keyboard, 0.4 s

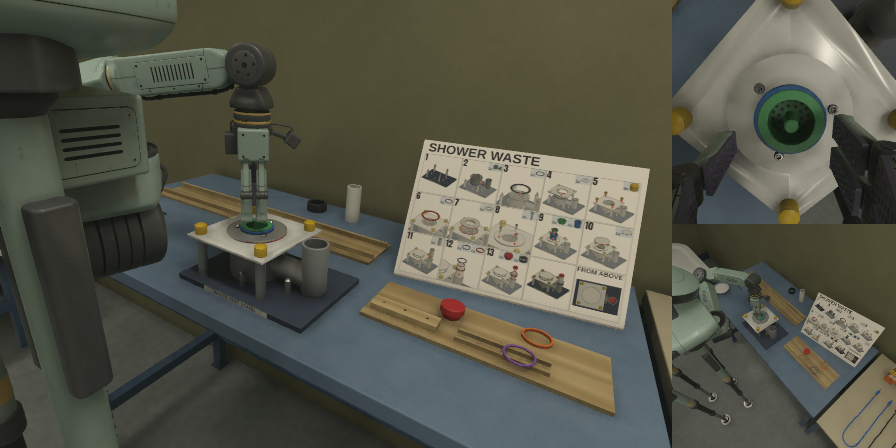R -138 255 700, 0 100 0, 24 0 -97, 72. Base. Camera 1252, 3 37 93, 100 -7 0

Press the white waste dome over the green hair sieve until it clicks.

> a82 r9 w49 z48
